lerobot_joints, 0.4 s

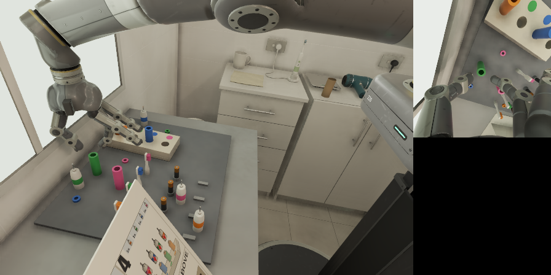R joints -21 82 -53 48 31 85 115, 786 14 125, -5 -3 -100, -92 -38 5, 36, tips 0 -31 176, 30 125 157, 0 28 178, -30 124 157. Torso joints 904. Base. Camera 429 451 523, 9 -81 -58, -98 -18 10
{"j1.pos": -21.1, "j2.pos": 82.1, "j3.pos": -53.4, "j4.pos": 48.3, "j5.pos": 31.0, "j6.pos": 84.9, "j7.pos": 115.0, "grip.pos": 24, "thumb_x.pos": 0.0, "thumb_y.pos": -30.7, "thumb_z.pos": 176.0, "index_x.pos": 30.3, "index_y.pos": 124.7, "index_z.pos": 157.0, "middle_x.pos": 0.0, "middle_y.pos": 28.4, "middle_z.pos": 177.8, "ring_x.pos": -30.3, "ring_y.pos": 124.1, "ring_z.pos": 157.2, "t1.pos": 903.6, "forward.pos": 0.0, "left.pos": 0.0, "turn_left.pos": 0.0}

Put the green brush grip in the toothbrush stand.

{"j1.pos": -20.9, "j2.pos": 82.4, "j3.pos": -53.0, "j4.pos": 48.3, "j5.pos": 31.5, "j6.pos": 84.4, "j7.pos": 114.9, "grip.pos": 24, "thumb_x.pos": 0.0, "thumb_y.pos": -31.1, "thumb_z.pos": 175.9, "index_x.pos": 30.3, "index_y.pos": 123.8, "index_z.pos": 157.6, "middle_x.pos": 0.0, "middle_y.pos": 28.0, "middle_z.pos": 177.7, "ring_x.pos": -30.3, "ring_y.pos": 124.4, "ring_z.pos": 156.9, "t1.pos": 903.5, "forward.pos": 0.0, "left.pos": 0.0, "turn_left.pos": 0.0}
